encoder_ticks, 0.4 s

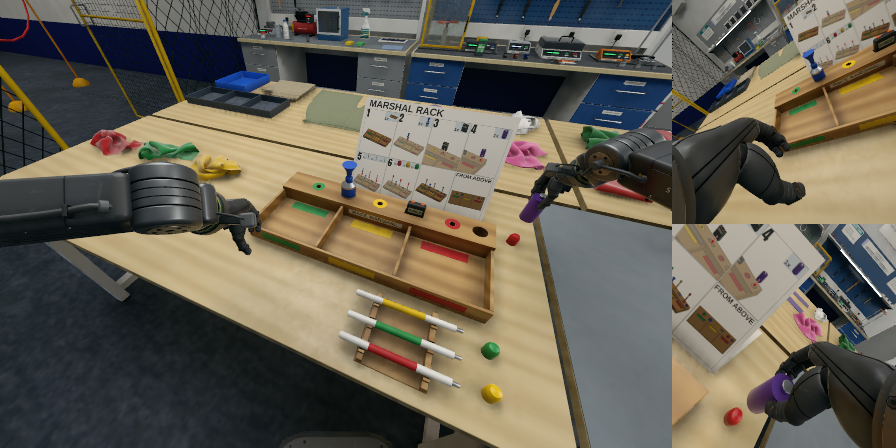R joints 109 68 -115 78 -103 52 -144, 597 -497 141, 1 -1 -100, 94 -33 1, 29, tips 13 18 105, 21 59 105, 6 59 105, -8 35 47, -18 35 43. L joints 111 60 -106 136 63 -72 83, 447 162 173, 0 -9 -100, -100 0 0, 42, tips 13 -12 105, 20 -67 105, 5 -67 106, -8 -34 56, -18 -33 50. Torso joints 652. Base. Head 0 45. Camera 134 -1 525, 71 0 -71, 0 -100 0
3283,2820,740,2931,876,2637,405,29,13,18,105,21,59,105,6,59,105,-8,35,47,-18,35,43,3315,2730,847,3592,2768,1228,2996,42,13,-12,105,20,-67,105,5,-67,106,-8,-34,56,-18,-33,50,652,0,0,2048,2048,2560

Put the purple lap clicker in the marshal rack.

3318,2837,728,3143,798,2685,545,14,15,42,97,19,46,102,5,47,101,-8,35,48,-18,35,43,3315,2729,847,3591,2767,1227,2997,43,13,-12,105,20,-67,105,5,-67,106,-8,-33,55,-18,-33,50,652,0,0,2048,2048,2560
